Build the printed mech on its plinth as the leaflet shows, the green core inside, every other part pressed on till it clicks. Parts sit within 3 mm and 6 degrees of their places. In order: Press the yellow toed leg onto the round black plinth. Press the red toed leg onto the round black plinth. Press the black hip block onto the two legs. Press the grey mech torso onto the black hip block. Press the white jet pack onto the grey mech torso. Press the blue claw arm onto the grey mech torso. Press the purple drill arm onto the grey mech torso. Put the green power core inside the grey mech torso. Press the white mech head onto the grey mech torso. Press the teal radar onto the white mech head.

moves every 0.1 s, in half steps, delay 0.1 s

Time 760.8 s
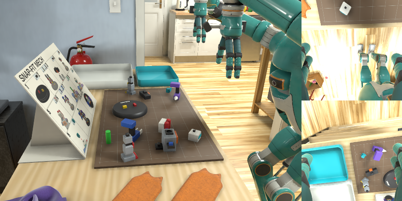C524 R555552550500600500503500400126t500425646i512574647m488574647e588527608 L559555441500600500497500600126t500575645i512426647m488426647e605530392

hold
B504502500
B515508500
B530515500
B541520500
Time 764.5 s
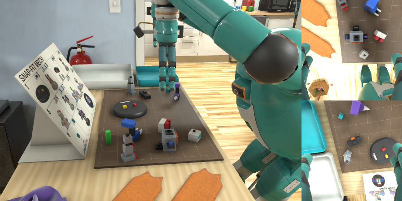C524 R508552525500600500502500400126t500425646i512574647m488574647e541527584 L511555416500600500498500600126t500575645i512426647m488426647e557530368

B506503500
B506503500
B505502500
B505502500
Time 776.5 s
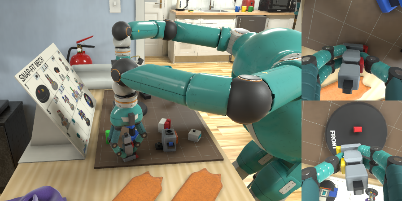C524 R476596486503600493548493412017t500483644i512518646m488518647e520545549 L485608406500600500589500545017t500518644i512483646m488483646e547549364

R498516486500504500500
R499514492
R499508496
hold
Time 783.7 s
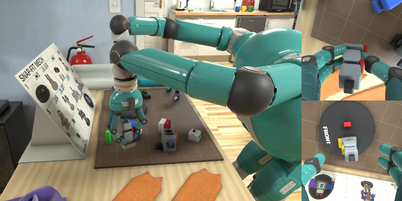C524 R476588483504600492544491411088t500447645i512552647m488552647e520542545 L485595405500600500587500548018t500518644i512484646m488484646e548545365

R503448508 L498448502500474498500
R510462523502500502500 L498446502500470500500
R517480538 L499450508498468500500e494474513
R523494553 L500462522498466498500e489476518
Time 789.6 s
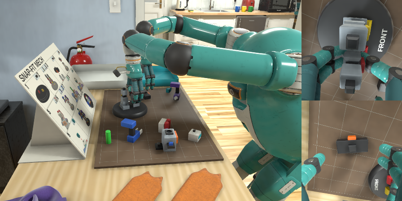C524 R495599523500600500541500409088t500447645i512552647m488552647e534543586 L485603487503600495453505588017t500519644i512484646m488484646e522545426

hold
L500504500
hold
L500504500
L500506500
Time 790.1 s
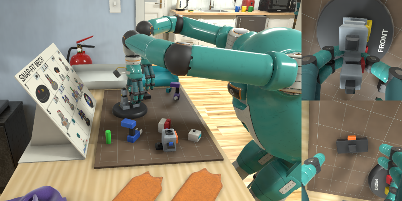C524 R495599523500600500541500409088t500447645i512552647m488552647e534543586 L485604487502600495453505588017t500519644i512484646m488484646e522546426

hold
L500506500
L500506500
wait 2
L500502500
L500500500
L500498500
L502496500
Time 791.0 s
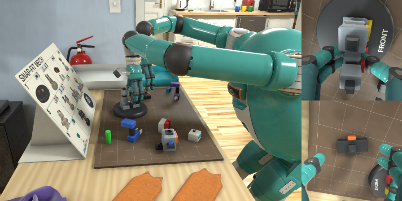C524 R495599523500600500541500409088t500447645i512552647m488552647e534543586 L485604487503600495453505588017t500519644i512484646m488484646e522546426

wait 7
Lt500486495i500512495m500513495
L500498500t500499500i500501500m500501500
Lt500501500i500499500m500499500
Lt500502500i500498500m500497500
Lt500503499i500497499m500497499
Lt500508500i500490500m500490500
Lt500514500i500486500m500487500
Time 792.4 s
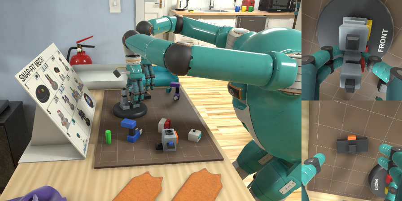C524 R495599523500600500541500409088t500447645i512552647m488552647e534543586 L485604487503600495453505588024t500522645i512481646m488481646e522546426

Lt500510501i500488501m500488501
hold
hold
L500492500t500505500i500494500m500494500
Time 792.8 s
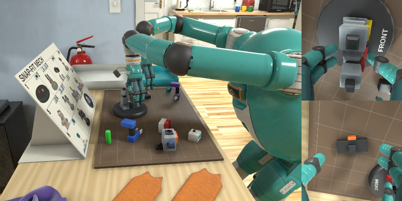C524 R495599523500600500541500409088t500447645i512552647m488552647e534543586 L485604487503600495453505588048t500534645i512469646m488468646e522546426

L500482500t500507500i500492500m500492500
L500474500
L500472498
L500468498
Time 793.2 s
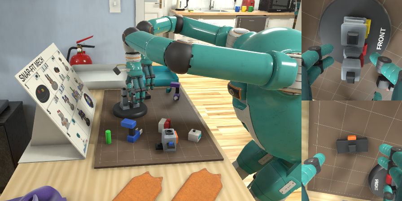C524 R495599523500600500541500409088t500447645i512552647m488552647e534543586 L485600488503600495453505588061t500540645i512462647m488462647e522544426

L500462498
L500458500
L500456500
L500452502
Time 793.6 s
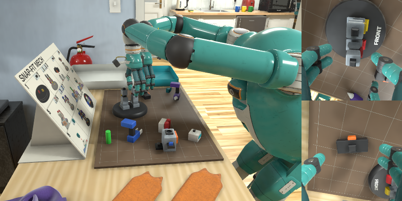C524 R495599523500600500541500409088t500447645i512552647m488552647e534543586 L485592487503600495453505588063t500541645i512460647m488460647e523540427

L500448500500502500500
L502450498500512500500
L503456491500520498500
L508468478500526498500
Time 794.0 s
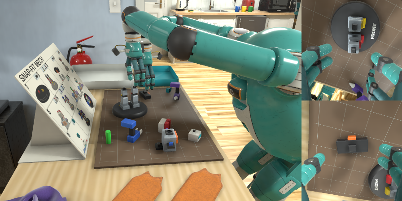C524 R495599523500600500541500409088t500447645i512552647m488552647e534543586 L485582487502600495457505590063t500541645i512460647m488460647e524535428

L516480463500530500500
L524494449500532500500
L528502442500532498500
L530506442500534498500
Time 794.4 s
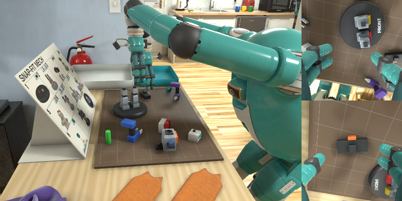C524 R495599523500600500541500409088t500447645i512552647m488552647e534543586 L489577480502600495477505597063t500541645i512460647m488460647e525532419

L528506442500534498500
L528504440500536498500
L530502438500536498500e520498429
L530502438502538498500
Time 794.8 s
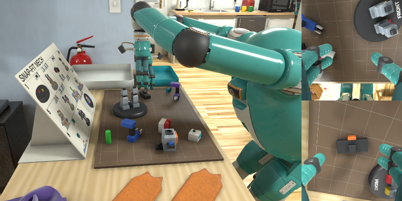C524 R495599523500600500541500409088t500447645i512552647m488552647e534543586 L495578467501600494503506600063t500541645i512460647m488460647e527534404

L530502438502538498500
L528504438500538498500
L528506438500538498500
R500504500 L526506439500540498500
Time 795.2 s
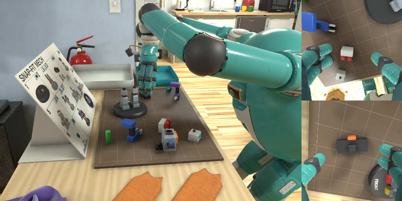C524 R495599523500600500541500409088t500447645i512552647m488552647e534543586 L501579453500600495531505595063t500541645i512460647m488460647e532534390

R500508500 L526506441500540498500
R500512500 L526506441502538498500
R500512498 L525506443502538498500
R500514498 L523506445502538498500
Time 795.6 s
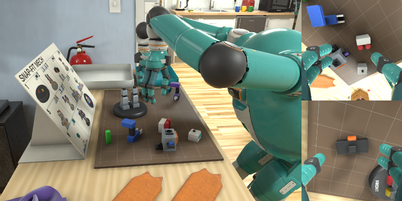C524 R495600523500600500541500409088t500447645i512552647m488552647e534544586 L507580440499600496558504581063t500541645i512460647m488460647e539537376

R500518500500498500500 L524506449500538498500
R502520500 L524504451500538498500
R502520500 L522504453502538498500e542500460
R500518498 L519508460502536498500e537500467
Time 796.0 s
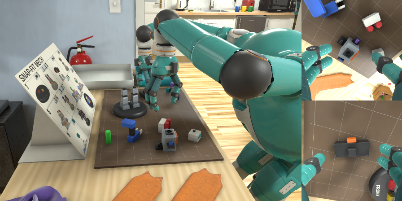C524 R495604523500600500542500409088t500447645i512552647m488552647e534545586 L512581429499600497579503561063t500541645i512460647m488460647e547538366

R500518498 L515514471502534500500e528502477
R500518500 L511520480502534500500e523508480
R502516500 L506526487502534498500e514508487
R500514498 L503528493502532498500
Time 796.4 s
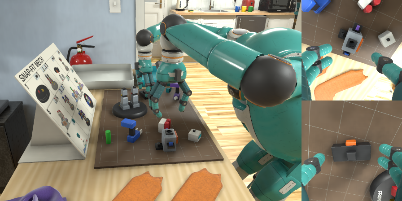C524 R495608522500600500542500409088t500447645i512552647m488552647e534547586 L516584422499600498592501538063t500541645i512460647m488460647e555539360

R500514498 L502528498500530500500
R500514500 L502526500500528500500
R500508500 L500520500502524500500
R500504500 L500512500502514500500
